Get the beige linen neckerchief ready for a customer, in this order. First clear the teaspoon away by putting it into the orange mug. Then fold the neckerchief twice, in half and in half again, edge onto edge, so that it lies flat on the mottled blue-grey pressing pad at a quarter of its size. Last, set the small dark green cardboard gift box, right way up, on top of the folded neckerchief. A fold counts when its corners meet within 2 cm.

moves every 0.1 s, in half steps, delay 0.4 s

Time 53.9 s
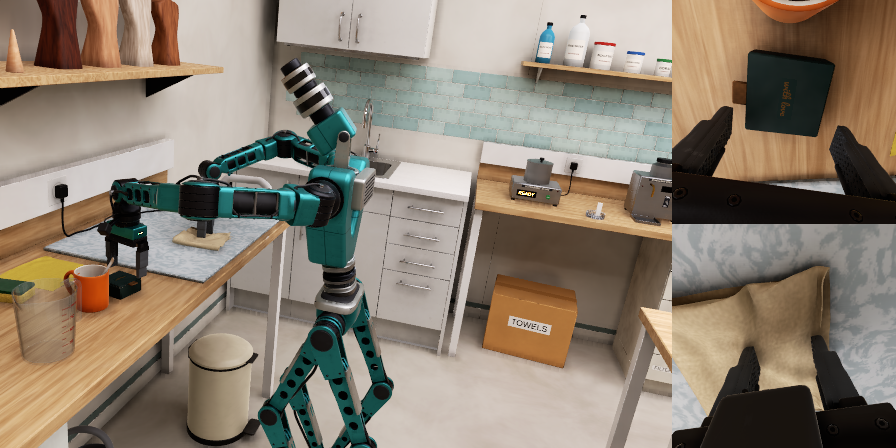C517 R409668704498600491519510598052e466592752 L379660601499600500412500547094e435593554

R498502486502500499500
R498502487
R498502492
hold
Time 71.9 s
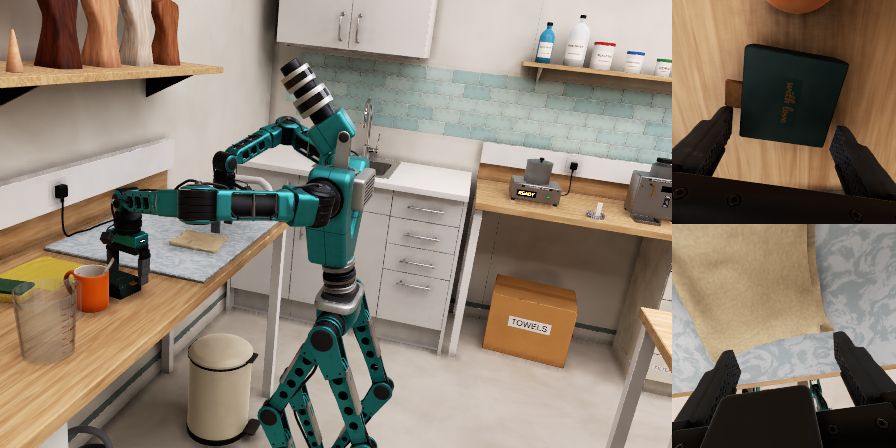C517 R424656694500600500522500598092e469579751 L379666602500600500410500544094e434596555

R548462583e589508548
R545464576e582512538
R535472559e563512525
R523482540e541510516
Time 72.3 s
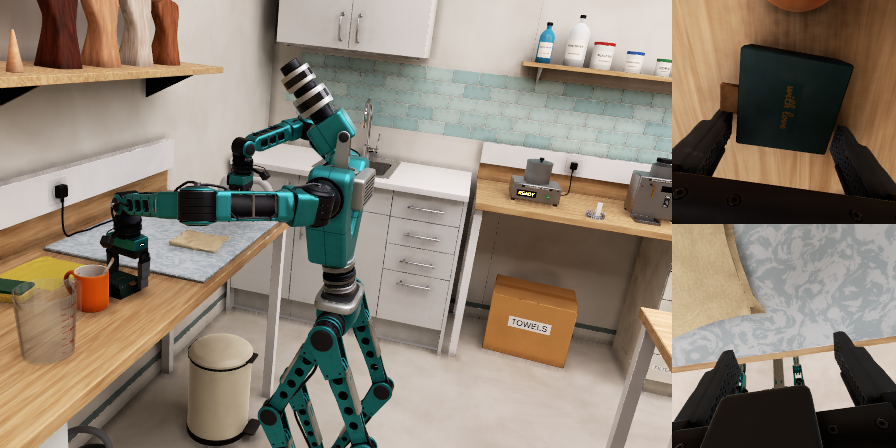C517 R437646715499600500522500598092e488577766 L379669602500600500410500544094e433596556

R512492521e519504507 L500500500
hold
hold
hold
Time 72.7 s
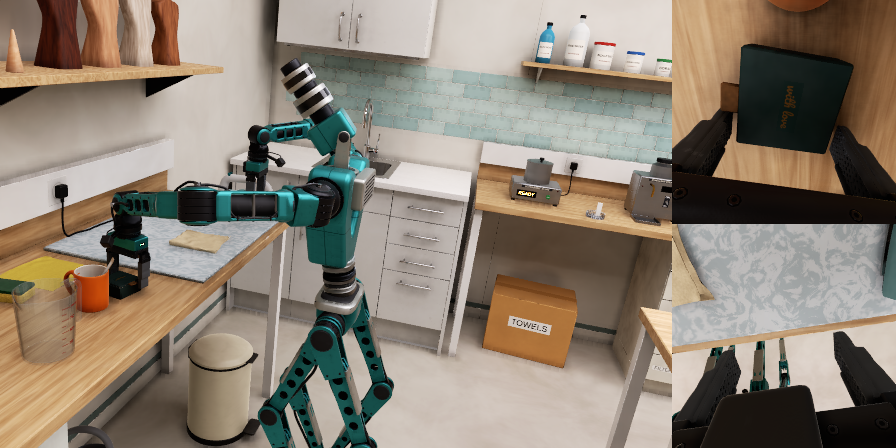C517 R446638731499600500522500598092e506579775 L379669602500600500410500544094e433596556

L500500500500500500497
hold
hold
L500500500500500500497
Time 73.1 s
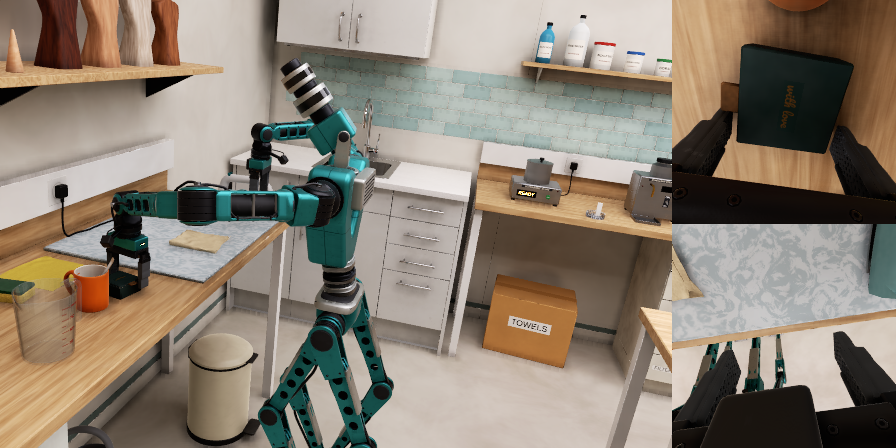C517 R448637734500600501522500598092e508580776 L379669602500600500410500544094e433596556

hold
L500500500500500500497
hold
L500500500500500500497
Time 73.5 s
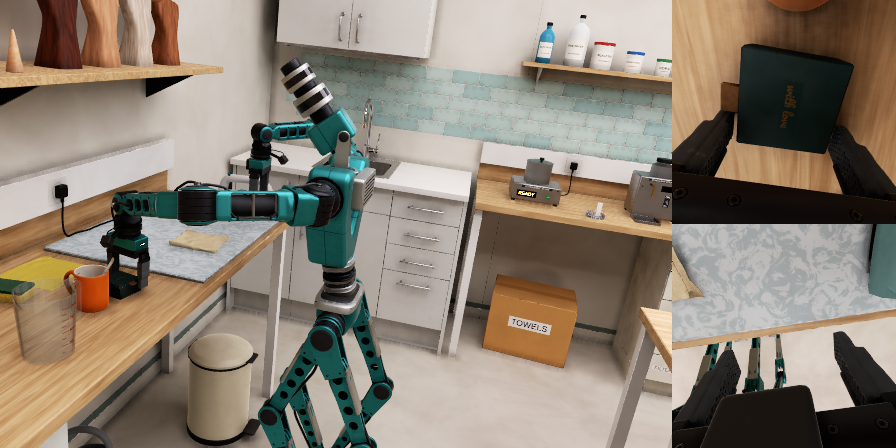C517 R448637734500600501522499598092e508580776 L379669602500600500410500544088e433596556

hold
L500500500500500500497
hold
L500500500500500500497
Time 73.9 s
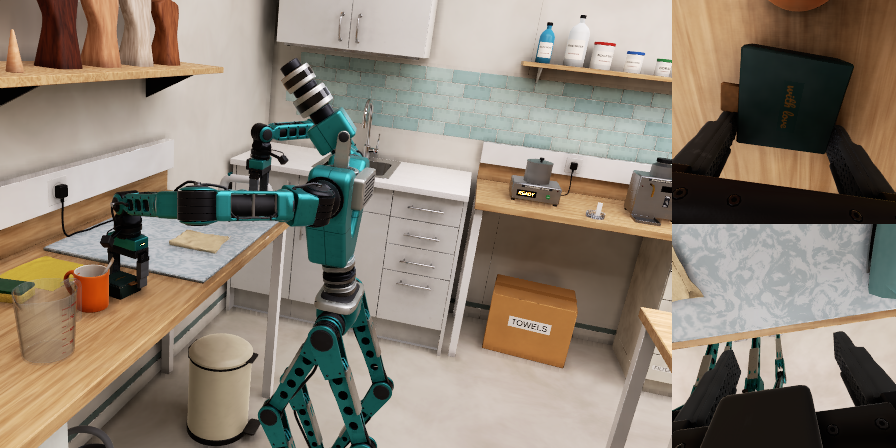C517 R448637734500600501522499598092e508580776 L379669602500600500410500544082e433596556

hold
L500500500500500500497
hold
hold
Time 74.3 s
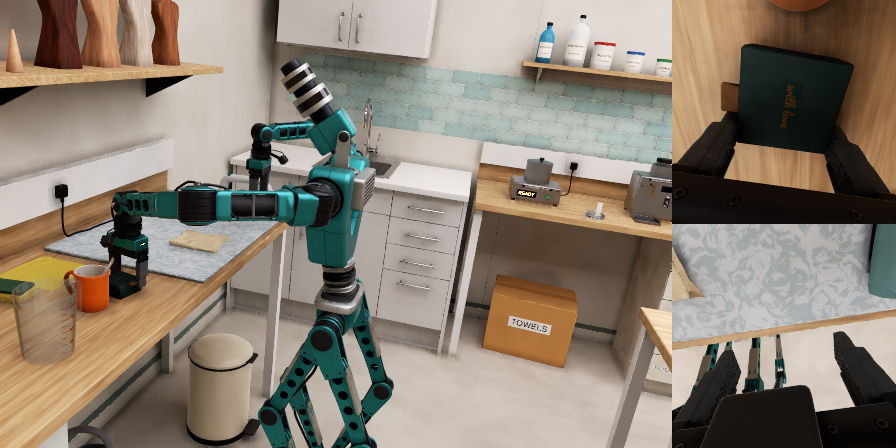C517 R448637734500600501522499598092e508580776 L379669602500600500410500544076e433596556

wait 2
R490508483 L500486500
R478516464 L500472500
R467524445 L500460500
R460530430502500499496 L500456500
R456534421e413484453 L500462500
R454536418503500501495e414488445 L500474500
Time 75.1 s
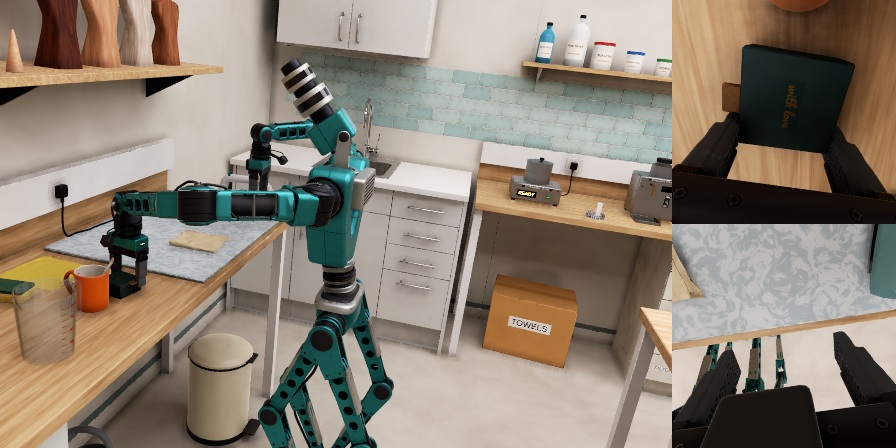C517 R447638732500600501522499598092e506580775 L379667602500600500410500544075e434596555

R454538418e416498440 L500486500
R453538418e418508435
R452536417501500502500e424510432
R454536418503500501495e430512427
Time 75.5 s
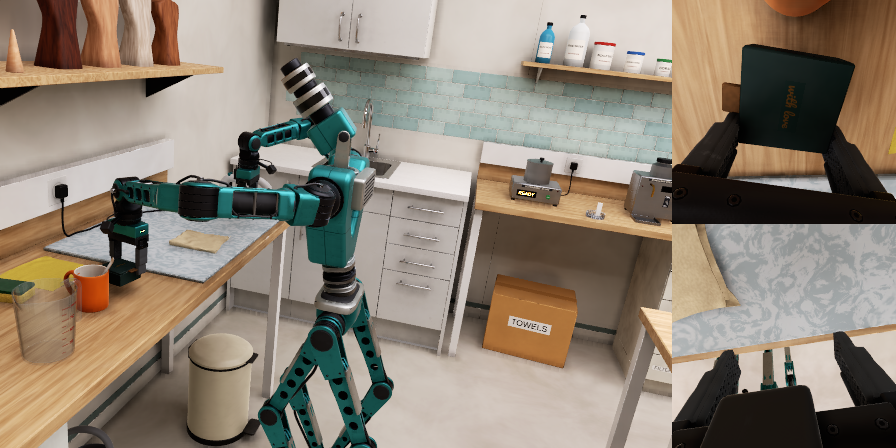C517 R440643720501600502522498598092e490577768 L379660602500600500410500544075e434593555

R456534421
R459534428
R469536448500500500500
R481536469
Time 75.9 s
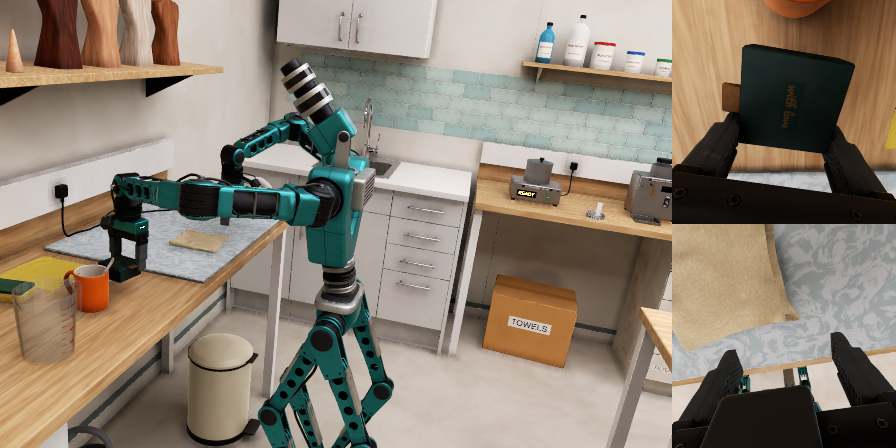C517 R430651702501600503522497598087e472577753 L379657602500600500410500544075e435592555

R491534486
R497530495501500502500
R501520502503500501500
R501510506
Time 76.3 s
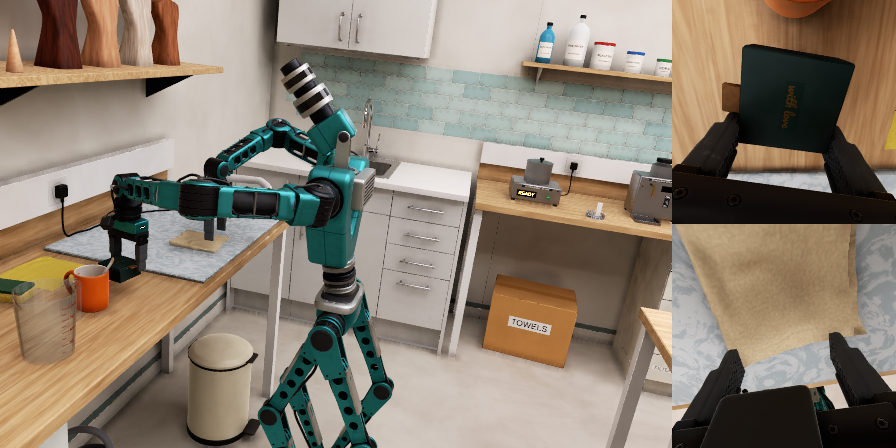C517 R420660684501600505522495597084e460583739 L379657602500600500410500544075e435592555

R502506510
R503508512497498499500
R504512509494498501500
R503512507492500502504
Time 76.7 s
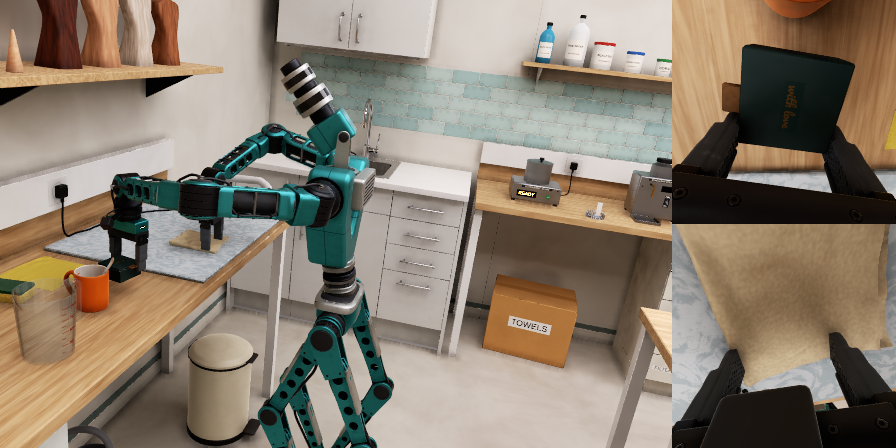C517 R419666682501600506522494597084e458586736 L379657602500600500410500544075e435592555

R503508507e505502511
R502506510500500500508e502498504
R502506510e502500504
R502506510e502502504
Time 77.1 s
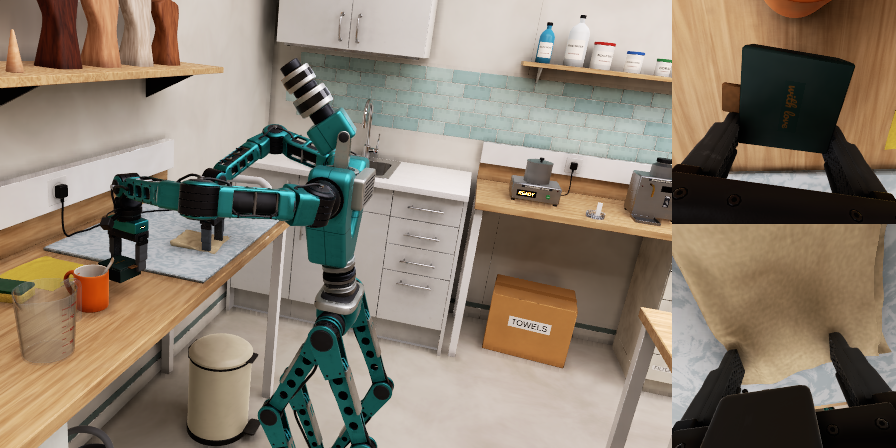C517 R419668684500600503521497598085e459587739 L379657602500600500410500544075e435592555

Re501502502
hold
hold
hold
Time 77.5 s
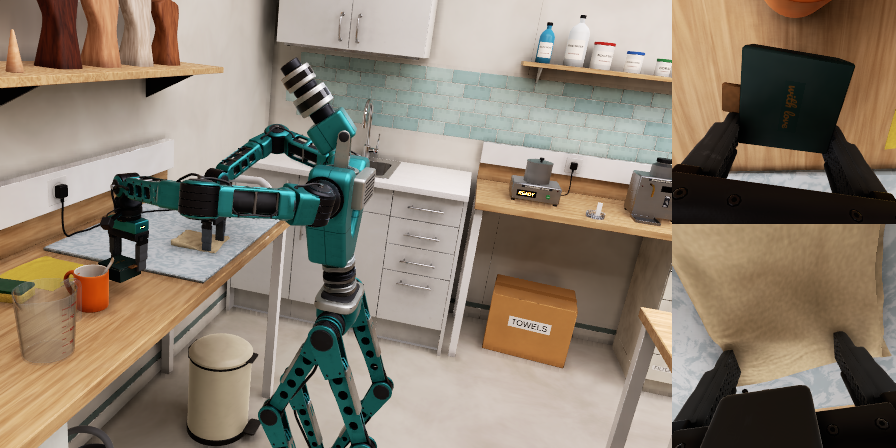C517 R420668685499600500522500598093e460587741 L380657602500600500410500544075e435592555

R503484505 L505500520500498500500
R504460509 L512498543e488490521
R513442523 L519498568500496500500
R525436543e537462540 L524496584500494500500
R540446565e554464558 L528496593500492500500
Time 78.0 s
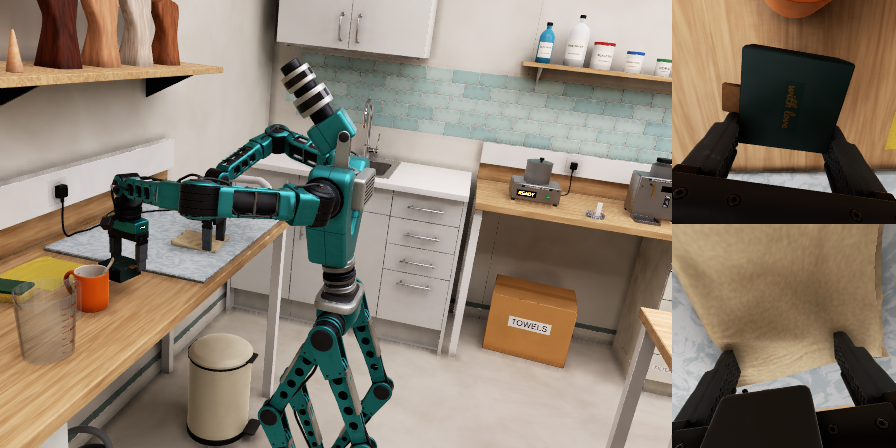C517 R420668686499600500522500598093e460587741 L380657602500600500410500544075e435592555

R547456582e569474571 L530496596500492500500
R553460588499500498500e579482573 L531496598500494500500
R553460588 L529496599500494500500
R551460589 L528498597500492500500
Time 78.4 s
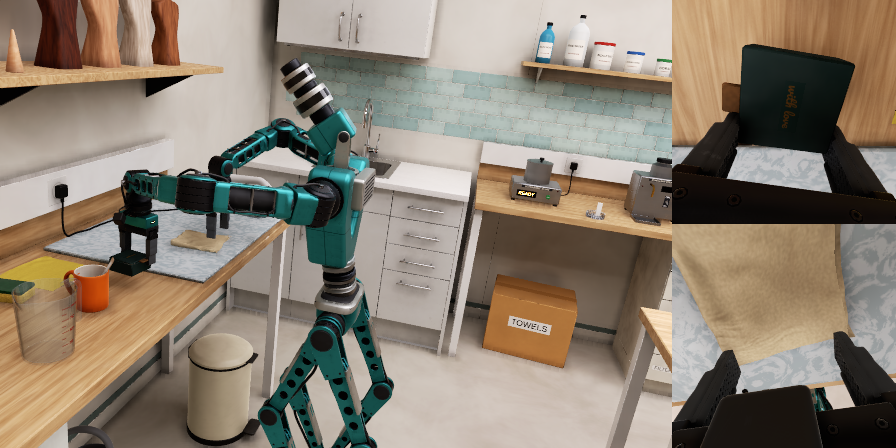C517 R422659690499600501522499598093e465581747 L383657613500600500409500542075e431590561

R551460589 L528498597502492499500e485494571
R550462587 L531498598503494501500e488494577
R547466580 L530496596501494502500e492498577
R535474561 L528496597500494500500e497498583
